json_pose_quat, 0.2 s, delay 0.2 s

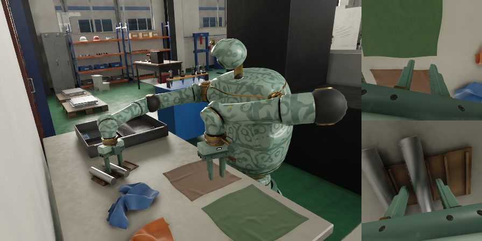R 668 -231 31, 0 0 -100, -94 -33 0, 54. L 444 230 133, 0 0 -100, 97 -25 0, 30. Base. Camera 886 776 570, -48 -82 -32, -85 52 -7
{"right": {"position": [0.668, -0.231, 0.031], "rotation": [0.001, -0.816, 0.578, 0.000], "gripper": 0.054}, "left": {"position": [0.444, 0.230, 0.133], "rotation": [0.001, -0.792, -0.611, 0.002], "gripper": 0.030}, "base": [0.000, 0.000, 0.000]}

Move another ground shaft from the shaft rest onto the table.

{"right": {"position": [0.668, -0.232, 0.030], "gripper": 0.022}, "left": {"position": [0.444, 0.230, 0.132]}}
